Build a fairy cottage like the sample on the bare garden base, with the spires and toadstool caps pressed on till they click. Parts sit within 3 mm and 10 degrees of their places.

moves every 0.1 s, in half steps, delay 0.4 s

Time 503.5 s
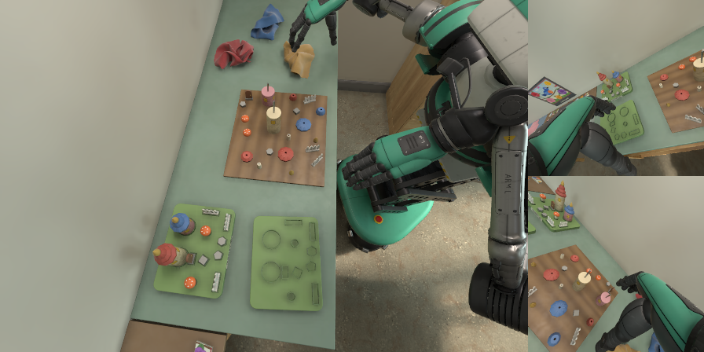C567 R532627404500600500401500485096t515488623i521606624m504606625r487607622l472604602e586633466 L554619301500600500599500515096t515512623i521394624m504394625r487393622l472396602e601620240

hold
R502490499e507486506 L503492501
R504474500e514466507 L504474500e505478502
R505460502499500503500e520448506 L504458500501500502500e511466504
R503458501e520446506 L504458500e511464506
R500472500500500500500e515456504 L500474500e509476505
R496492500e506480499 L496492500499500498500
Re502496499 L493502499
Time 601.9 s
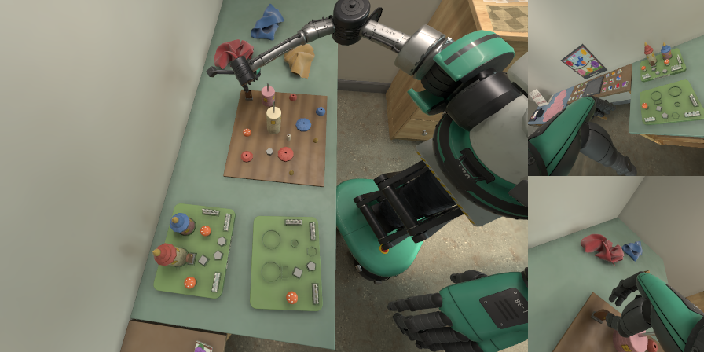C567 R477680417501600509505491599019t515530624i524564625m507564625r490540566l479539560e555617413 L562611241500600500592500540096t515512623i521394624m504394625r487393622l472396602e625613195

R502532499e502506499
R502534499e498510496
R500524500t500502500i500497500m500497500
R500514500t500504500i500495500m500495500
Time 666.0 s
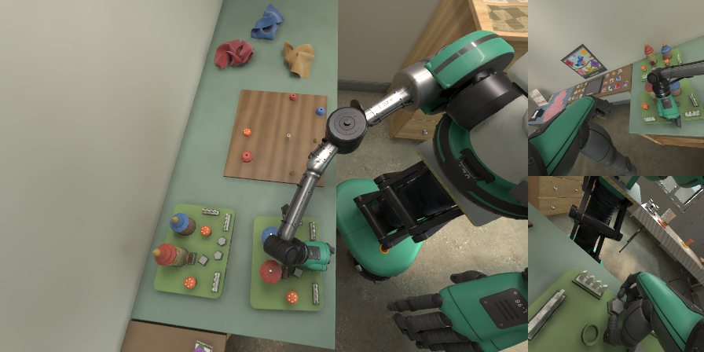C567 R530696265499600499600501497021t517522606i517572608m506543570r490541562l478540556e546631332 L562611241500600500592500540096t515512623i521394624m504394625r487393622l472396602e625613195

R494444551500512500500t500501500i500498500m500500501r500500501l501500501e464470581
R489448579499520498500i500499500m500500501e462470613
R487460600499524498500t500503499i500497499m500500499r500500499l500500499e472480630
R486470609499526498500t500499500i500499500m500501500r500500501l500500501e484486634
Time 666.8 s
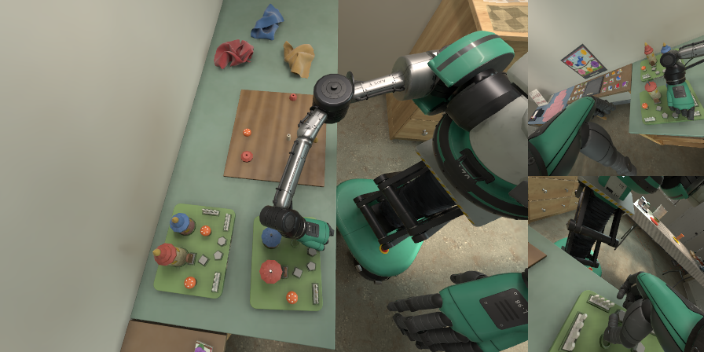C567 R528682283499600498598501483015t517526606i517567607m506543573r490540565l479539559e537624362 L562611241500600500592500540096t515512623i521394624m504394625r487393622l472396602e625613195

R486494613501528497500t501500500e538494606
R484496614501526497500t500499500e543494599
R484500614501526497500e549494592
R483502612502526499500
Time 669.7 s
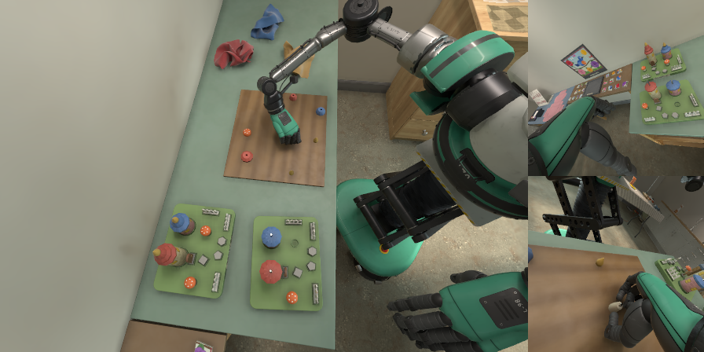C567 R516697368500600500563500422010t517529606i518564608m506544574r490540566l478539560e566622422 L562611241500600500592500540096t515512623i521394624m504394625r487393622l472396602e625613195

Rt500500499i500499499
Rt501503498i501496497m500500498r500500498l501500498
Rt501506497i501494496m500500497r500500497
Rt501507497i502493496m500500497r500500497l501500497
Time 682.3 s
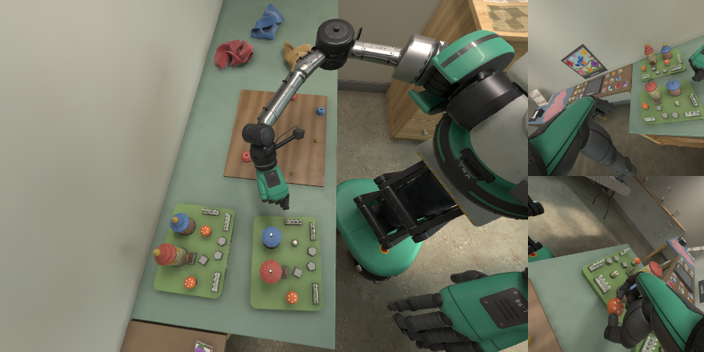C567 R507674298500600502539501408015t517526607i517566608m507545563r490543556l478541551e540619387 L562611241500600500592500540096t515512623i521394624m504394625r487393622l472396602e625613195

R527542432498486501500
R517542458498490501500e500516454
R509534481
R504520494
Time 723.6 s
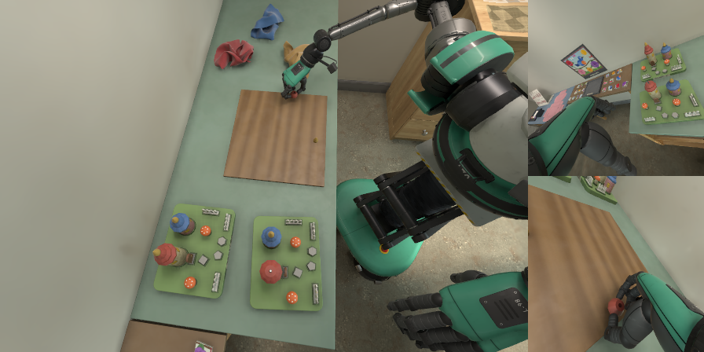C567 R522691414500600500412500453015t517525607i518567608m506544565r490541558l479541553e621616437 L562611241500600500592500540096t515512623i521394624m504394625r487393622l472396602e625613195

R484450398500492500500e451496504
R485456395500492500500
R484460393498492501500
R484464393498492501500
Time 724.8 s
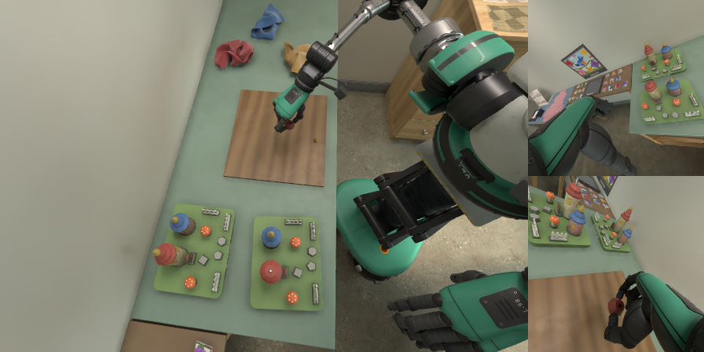C567 R513662353500600501421501439016t517525607i518567608m506545563r490542556l478542551e583615432 L562611241500600500592500540096t515512623i521394624m504394625r487393622l472396602e625613195

R484482389498490501500
R484482389499490503500
R484484389501492502500
R483484387500492500500
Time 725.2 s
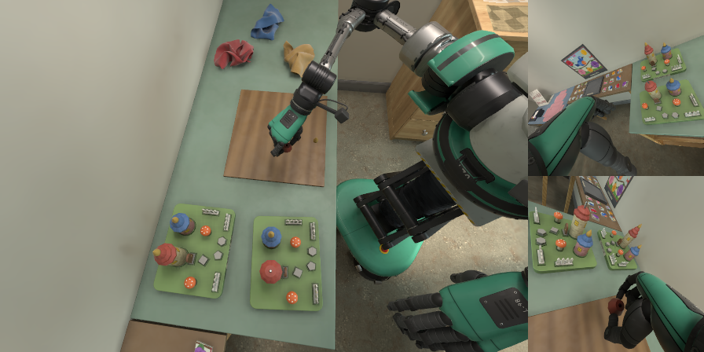C567 R510658330501600501424501435016t517525607i518567608m506545563r490542556l478542551e562616420 L562611241500600500592500540096t515512623i521394624m504394625r487393622l472396602e625613195

R482486388498492501500e444490402
R483486387498492501500
R484488389499492503500
R484492389499492503500
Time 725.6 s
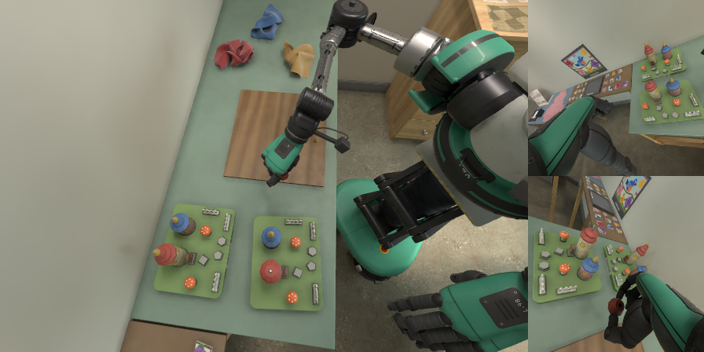C567 R506654306501600501429501430016t517525607i518567608m506545563r490542556l478542551e547616401 L562611241500600500592500540096t515512623i521394624m504394625r487393622l472396602e625613195

R484492389499492503500
R484496389498492501500e487492395
R484500393498492501500
R484504409498494501500
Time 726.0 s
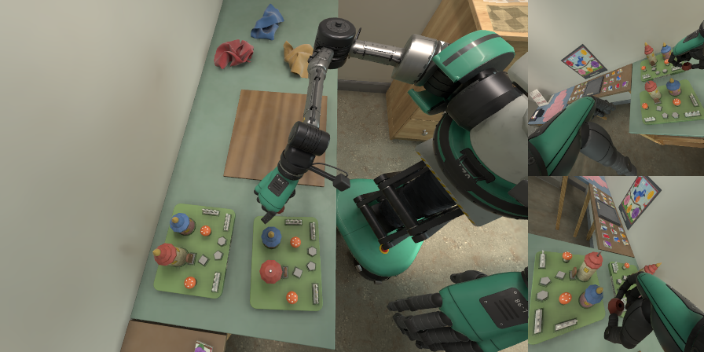C567 R503652283501600501433501426016t517525607i518567608m506545563r490542556l478542551e538614380 L562611241500600500592500540096t515512623i521394624m504394625r487393622l472396602e625613195

R486508428499494503500
R491512454
R494514476
R497510493498500501500
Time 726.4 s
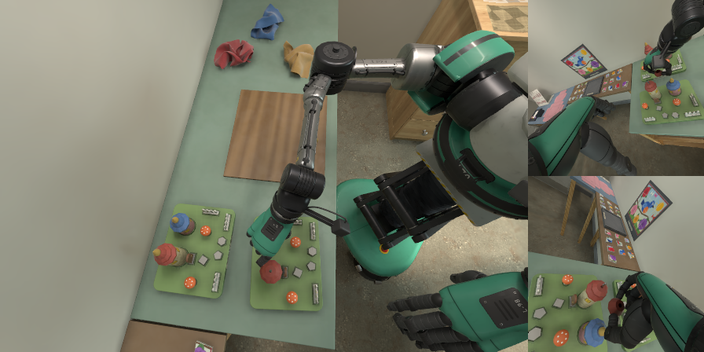C567 R500651260501600501438502422016t517525607i518567608m506545563r490542556l478542551e537613358 L562611241500600500592500540096t515512623i521394624m504394625r487393622l472396602e625613195

hold
hold
R501504502501496502500
R501508502501494502500
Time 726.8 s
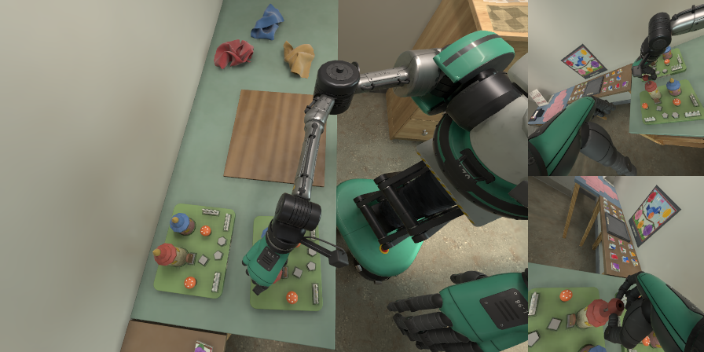C567 R498654251501600501439501421016t517525607i518567608m506545563r490542556l478542551e538615350 L562611241500600500592500540096t515512623i521394624m504394625r487393622l472396602e625613195

R501512502
R501512502500498500500
R501512502500498500500
R500510500
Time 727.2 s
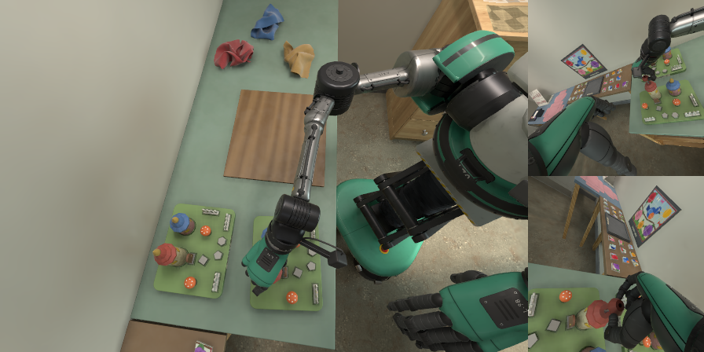C567 R498655251500600501441501420016t517525607i518567608m506545563r490542556l478542551e538615351 L562611241500600500592500540096t515512623i521394624m504394625r487393622l472396602e625613195

R500510500
R502508499
hold
R500500500
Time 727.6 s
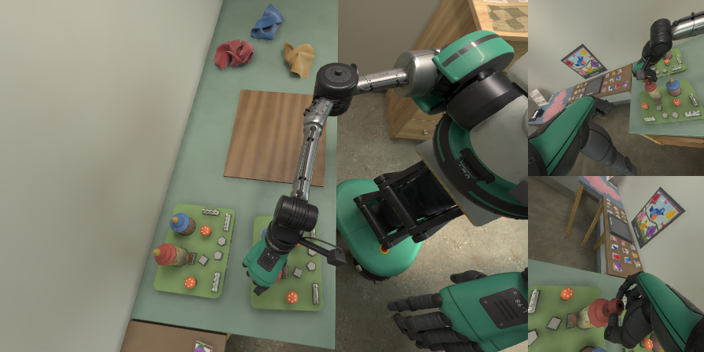C567 R498657251500600501442501418016t517525607i518567608m506545563r490542556l478542551e538617351 L562611241500600500592500540096t515512623i521394624m504394625r487393622l472396602e625613195

hold
hold
R500508500
R500518500
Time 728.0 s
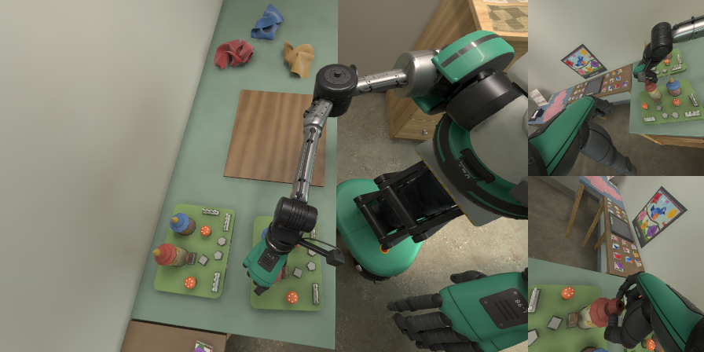C567 R498659251500600501442501418016t517525607i518567608m506545563r490542556l478542551e538617351 L562611241500600500592500540096t515512623i521394624m504394625r487393622l472396602e625613195

R500522500t501507498r500501500
R503516501t501505498i501493497
R501508502t500502499i500497499r500500499
Rt499500500i500501500r500499500
Rt499498500i500501500
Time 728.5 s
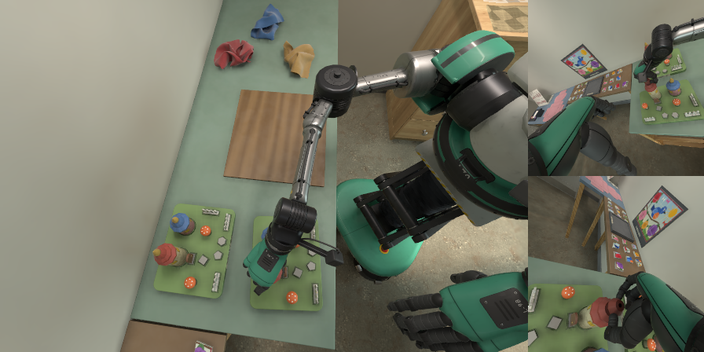C567 R498661251500600501442501418016t517525607i518567608m506545563r490542556l478542551e538619351 L562611241500600500592500540096t515512623i521394624m504394625r487393622l472396602e625613195

Rt499497500i500502500
Rt500497500i500502500
Rt499495500i499506500m500500502r500500502l500499501
Rt499497499i499505499m500499505r500500504l500499503
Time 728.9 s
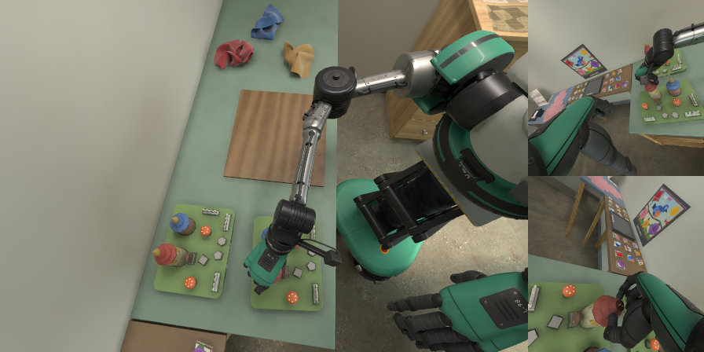C567 R498663251500600501442501418017t517525607i517568609m506545563r490542556l478542551e538619351 L562611241500600500592500540096t515512623i521394624m504394625r487393622l472396602e625613195

Rm500498507r500499503l500499503
Rm500499507r500499506l501498505
R502498499m500500505l501500503
R500490500m500501503r500499505l500501503
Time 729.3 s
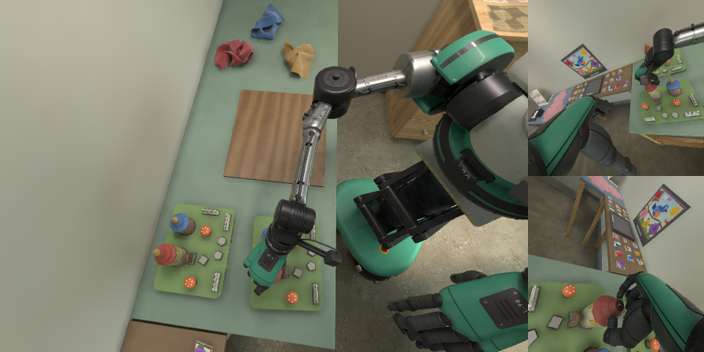C567 R498663251500600501442501418024t516520607i517573609m506545564r490542557l478541551e538619351 L562611241500600500592500540096t515512623i521394624m504394625r487393622l472396602e625613195

R501478502t501502500i500497500m500500502l501499504e499484503
R503462507t501504500i501495500r500500502
R508454518m500500501
R517458543500498500500i500496500
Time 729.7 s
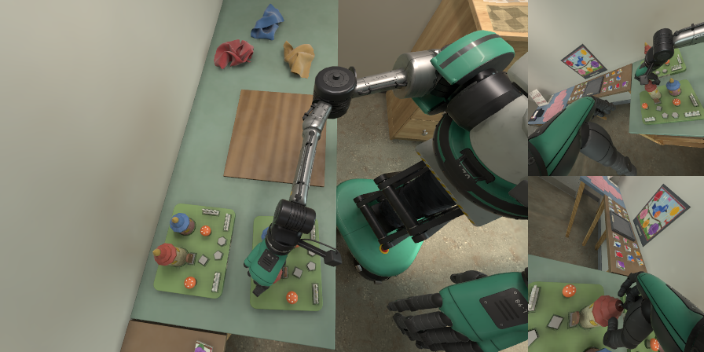C567 R498663251500600501442501418025t516520606i516574608m506543573r490541563l478540556e538619351 L562611241500600500592500540096t515512623i521394624m504394625r487393622l472396602e625613195

R527468571t500502500i500498500
R534480592500496500500t500499500
R537492600t500502500i500497499m500500499r500500499l500500499e506498609
R539502603501496497500t500501500i500499500m500501500r500499500e514500607
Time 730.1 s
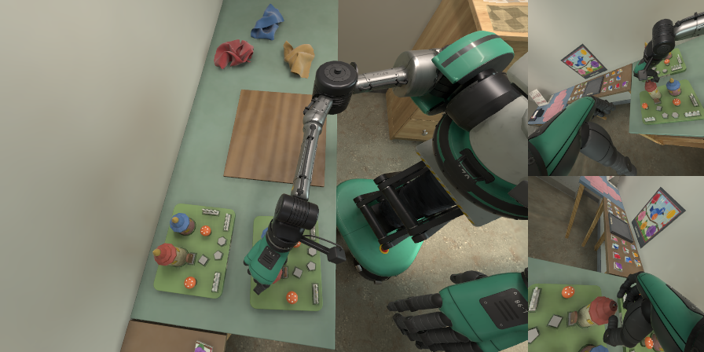C567 R499655253500600501442500418019t517523606i517570608m506543574r490540566l479539560e537615356 L562611241500600500592500540096t515512623i521394624m504394625r487393622l472396602e625613195

R539504603501494497500t500502500i500497499m500500499r500500499
R541508604i500501500m500500501r500500501
R541512604501496497500l500500501
R540516602501496497500i500502501
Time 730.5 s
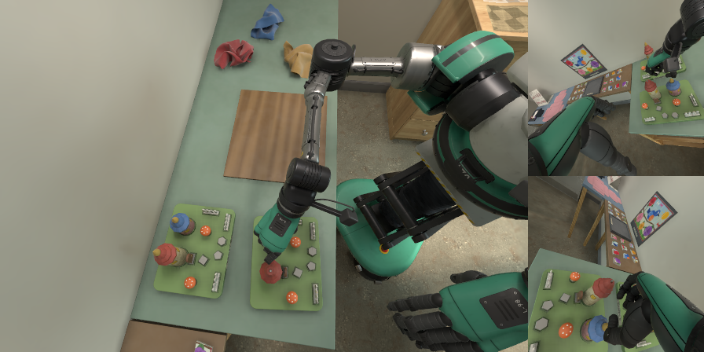C567 R506652272499600500444500417016t517525606i517567607m506543574r490540566l479539559e538615378 L562611241500600500592500540096t515512623i521394624m504394625r487393622l472396602e625613195

R539518603502496499500
R538522601502496499500
R540522601501494497500
R540524601
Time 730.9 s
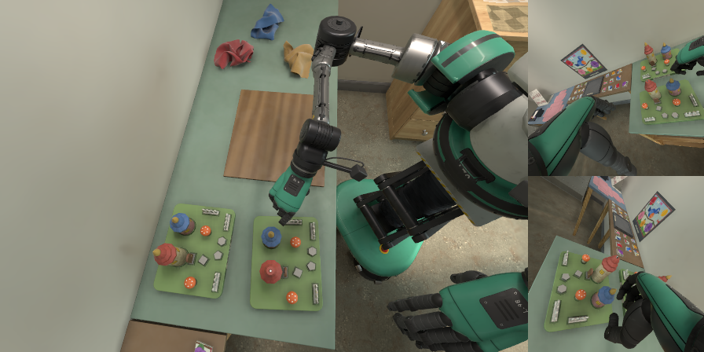C567 R514654294499600500446500416015t517526606i517568607m506544574r490540566l479539560e546617400 L562611241500600500592500540096t515512623i521394624m504394625r487393622l472396602e625613195

R537526600501496497500
R537532600500496500500
R539534599500496500500
R538536597501496497500
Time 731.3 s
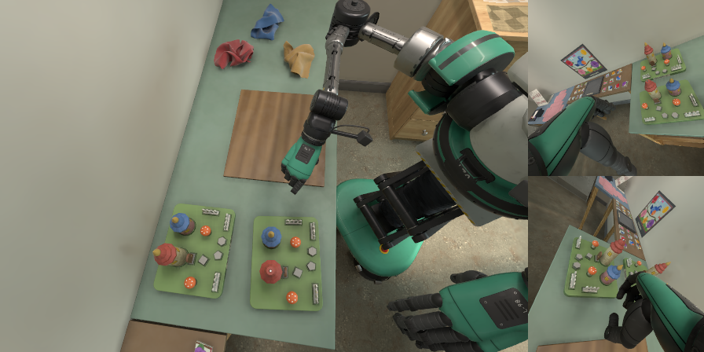C567 R522658315499600500449500414015t517526606i517568608m506544575r490540567l479539560e561617419 L562611241500600500592500540096t515512623i521394624m504394625r487393622l472396602e625613195

R536540593501496497500e609490540
R534546592
R532552589499496498500
R532560584
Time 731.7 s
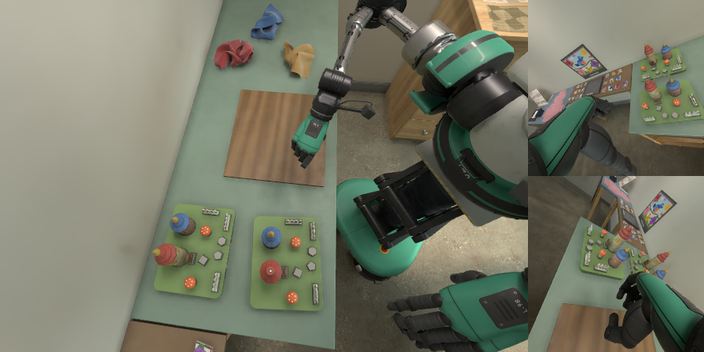C567 R530664335499600500451499413015t517526606i517568608m506544575r490540567l479539560e584614433 L562611241500600500592500540096t515512623i521394624m504394625r487393622l472396602e625613195

R528566575502496499500
R520566557e540496502
R512560536
R506544519500500500500
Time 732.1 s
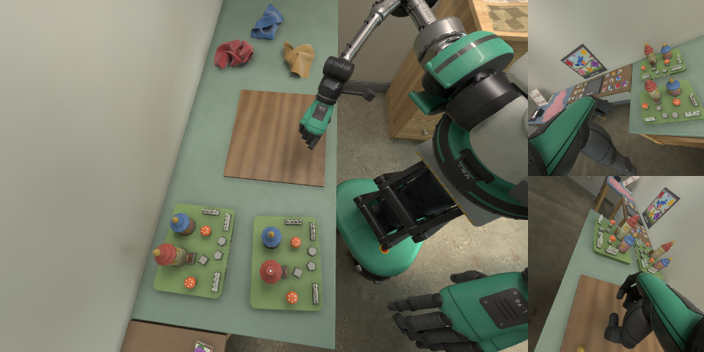C567 R537675354500600500453499411015t517526606i517568608m506544575r490540567l479539560e605611437 L562611241500600500592500540096t515512623i521394624m504394625r487393622l472396602e624613195

R505528507
R501512502
R500504500
hold
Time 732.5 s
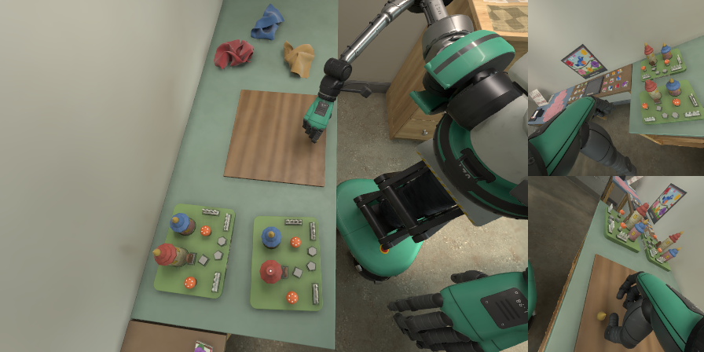C567 R541688365500600500455500411015t517526606i517568608m506544575r490540567l479539560e610611437 L562611241500600500592500540096t515512623i521394624m504394625r487393622l472396602e625613195

hold
R500506500
R500516500
R500528500
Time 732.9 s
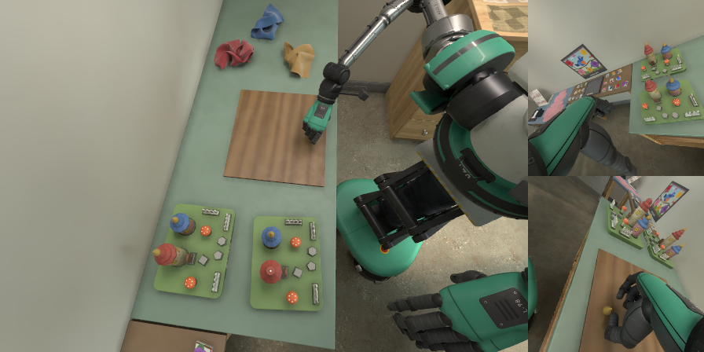C567 R541690365500600500455500411015t517526606i517568608m506544575r490540567l479539560e610611437 L562611241500600500592500540096t515512623i521394624m504394625r487393622l472396602e625613195

R500534500
R500532500
R500524500t501502501i500497500
R500514500t501504501i500495500
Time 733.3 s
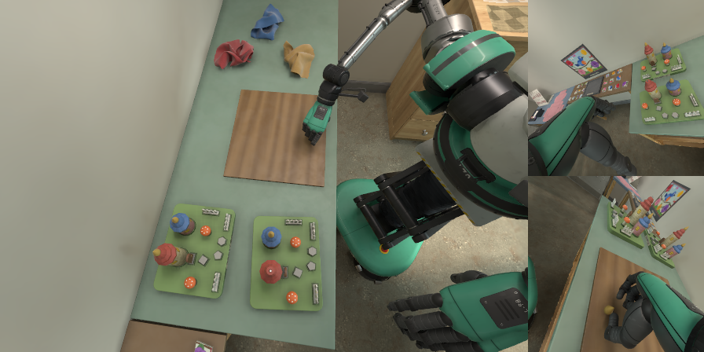C567 R541694365500600500455500411015t517526606i517568608m506544575r490540567l479539560e608611437 L562611241500600500592500540096t515512623i521394624m504394625r487393622l472396602e625613195

Ri500495500
R500502500t500503500i501495500
Ri501495500
Rt500502500i501495500
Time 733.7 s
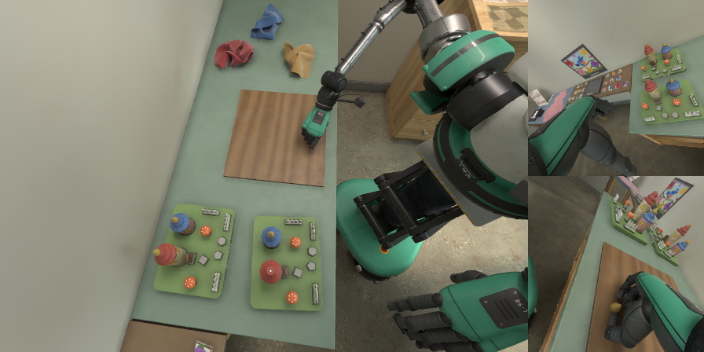C567 R541699365500600500455500411012t517528607i517566608m506544575r490540567l479539560e605611437 L562611241500600500592500540096t515512623i521394624m504394625r487393622l472396602e625613195

Rt500503500i500495500
Rt500499499i500499499r500500499
Rt500502498i500497498m500500498r500500498l500500499
Rt501505497i501494496m500500497r500500497l501500497
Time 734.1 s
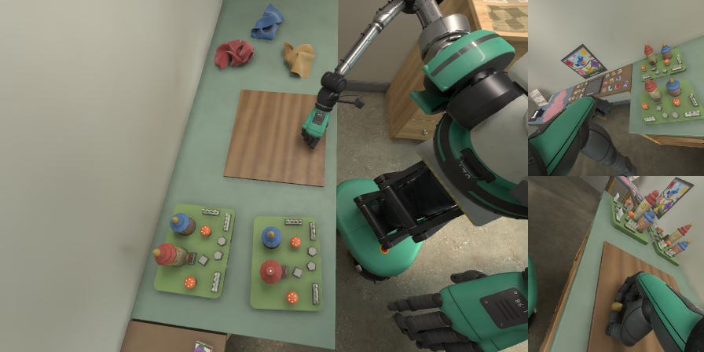C567 R541699365500600500455500411006t517531607i518560608m506544575r490540567l479539560e604611437 L562611241500600500592500540096t515512623i521394624m504394625r487393622l472396602e625613195

Rt501508497i501493497m500500497r500500497
R500498500i501493496m500500497r500500497l501501497
R500492500t500508496i501491496m500500497r500500497l501500497
R499482498m500500497r500500497l501500498
R499466494i502491496m500500497r500500497l500500498
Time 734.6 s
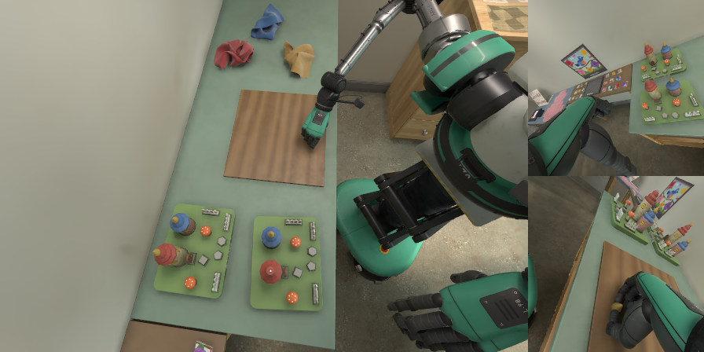C567 R541699365500600500455500411005t518532606i518559608m506544572r490540564l479539558e604611437 L562611241500600500592500540096t515512623i521394624m504394625r487393622l472396602e625613195

R497450488e518502501
R491434474500502500500i502491495m500500497r500501497l500500498e506506499
R483426457500504500500e487508499
R475426439500504500500m500500497l500501498
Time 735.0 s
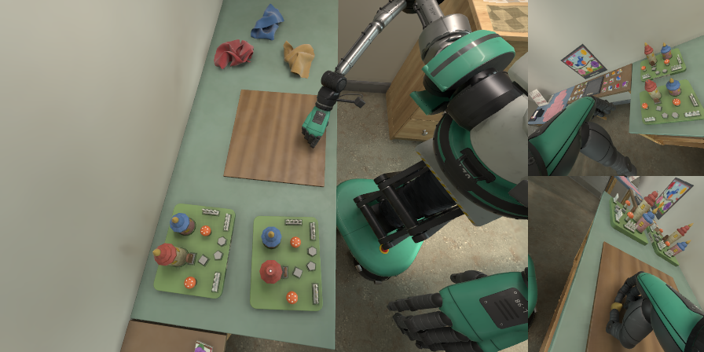C567 R541697365500600500455500411004t518532607i518559608m506544568r490540561l479539555e606611437 L562611241500600500592500540096t515512623i521394624m504394625r487393622l472396602e625613195

R472430425499506498500
R468438418499506498500m500501498r499501499
R469446413500506500500
R466452408501506502500r500501499l500501499
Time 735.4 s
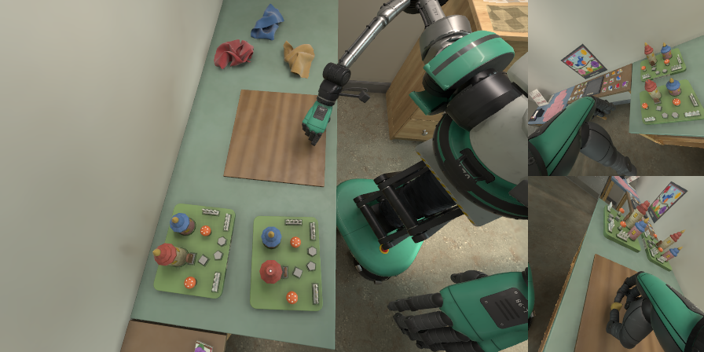C567 R538683358500600500453500412004t518533607i519559609m506544565r491541558l479539553e604612437 L562611241500600500592500540096t515512623i521394624m504394625r487393622l472396602e625613195

R465454404500508500500
R466458403500508500500
R467462405498506501500r499502499l500501500
R467464405499506503500
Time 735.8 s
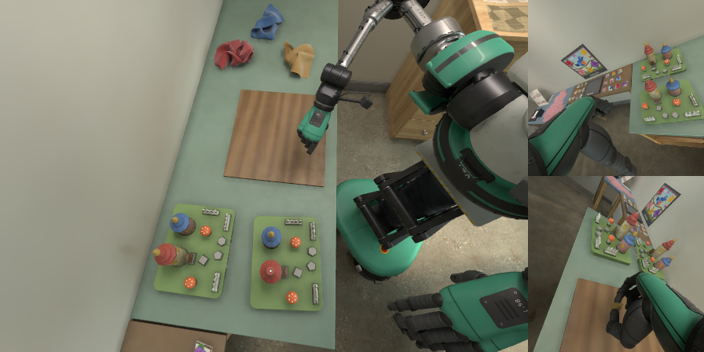C567 R532671341500600500449501414005t518533607i519559609m506545563r490541557l478540552e584615433 L562611241500600500592500540096t515512623i521394624m504394625r487393622l472396602e625613195

R465466404501508502500e411498421
R463470400500508500500e417494414
R461472401498508501500
R461478401500506500500
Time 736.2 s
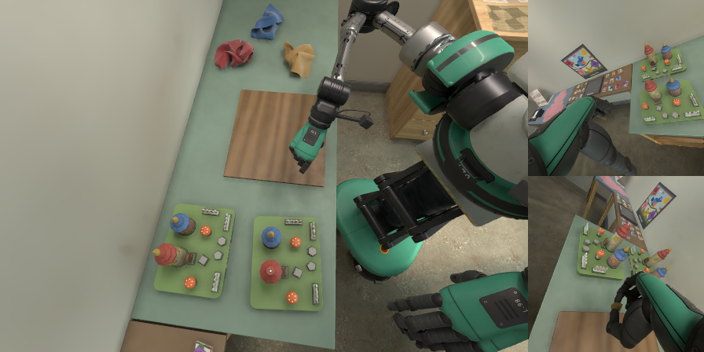C567 R525662321501600500445501416005t518533607i519559609m506545563r490543556l478542551e562617420 L562611241500600500592500540096t515512623i521394624m504394625r487393622l472396602e625613195

R460476399499506503500
R461480401499508503500
R462482403499508503500
R463484400501508502500e473486394
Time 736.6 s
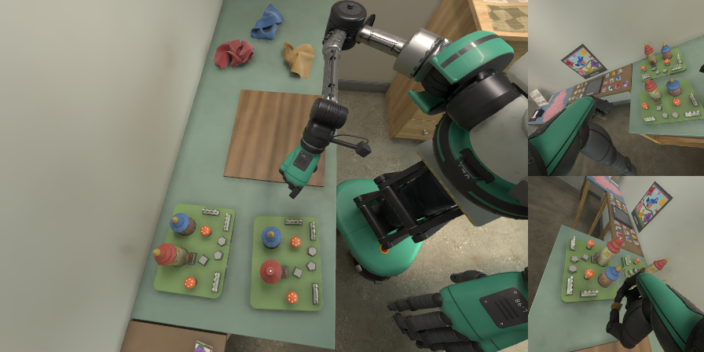C567 R517656300501600500441501420005t518533607i519559609m506545563r489543555l478542551e546616400 L562611241500600500592500540096t515512623i521394624m504394625r487393622l472396602e624613195

R462488399500508500500e481484392
R462492399498506501500e489488396
R463500405499506503500
R467506420499506503500
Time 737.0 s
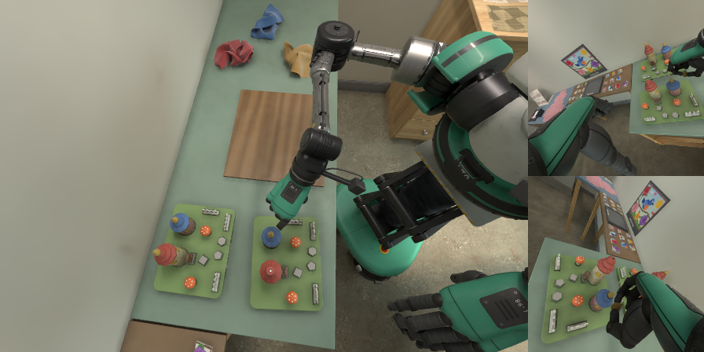C567 R509652279501600501437501423005t518533607i519559609m506545563r489543555l478542551e538615378 L562611241500600500592500540096t515512623i521394624m504394625r487393622l472396602e624613195

R475510437499506503500
R483514462
R489514481
R493510494
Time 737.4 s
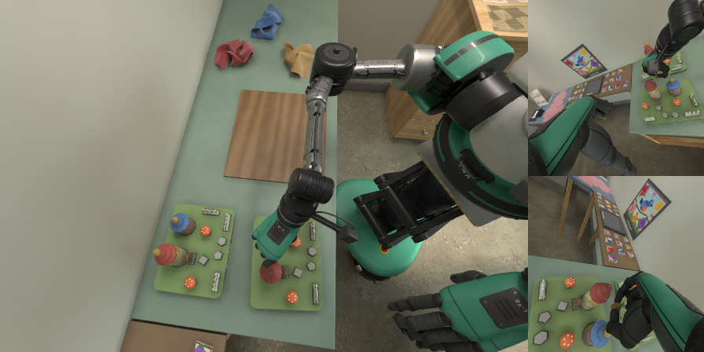C567 R501651258502600501433502426005t518533607i519559609m506545563r489543555l478542551e537613356 L562611241500600500592500540096t515512623i521394624m504394625r487393622l472396602e624613195

hold
hold
hold
R501504502496500500500
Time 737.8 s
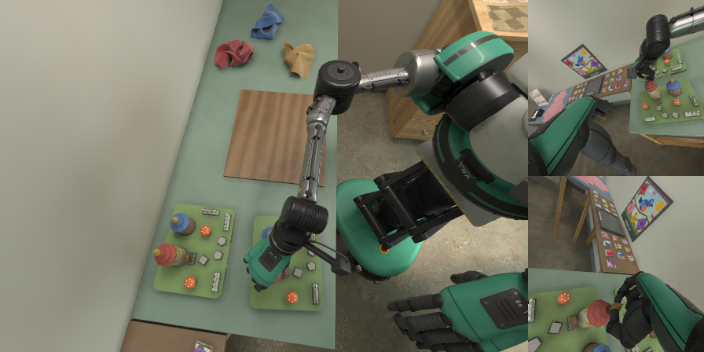C567 R498653251501600501431501427005t518533607i519559609m506545563r489543555l478542551e538614350 L562611241500600500592500540096t515512623i521394624m504394625r487393622l472396602e624613195

R501510502493500499500t501507497
R499512503
R498512501497500499500
R500512500
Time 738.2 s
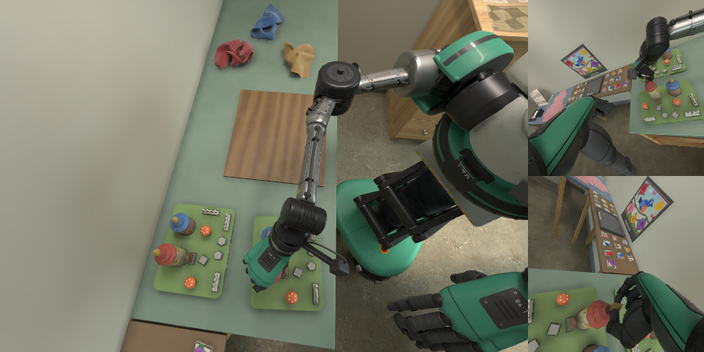C567 R498654251501600500431500427005t518533607i519559609m506545563r489543555l478542551e538614350 L562611241500600500592500540096t515512623i521394624m504394625r487393622l472396602e624613195

R500512500
R500510500
R500510500
hold
